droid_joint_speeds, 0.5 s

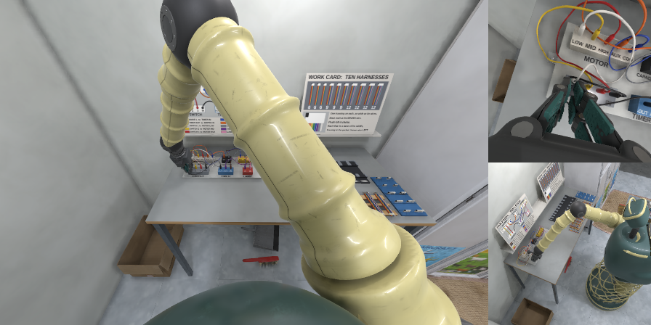R joints 132 -16 17 91 -38 -27 74, 835 52 64, 34 -12 -93, -32 -95 0, 8. Torso joints 580. Base. Head -18 40. Camera 131 -27 639, 73 -24 -64, -31 -95 0

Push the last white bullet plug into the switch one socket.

[-0.04, -0.02, -0.03, -0.01, 0.00, 0.03, 0.01, 0.96, -0.001, 0.000, 0.000, 0.000, 0.00, 0.00]
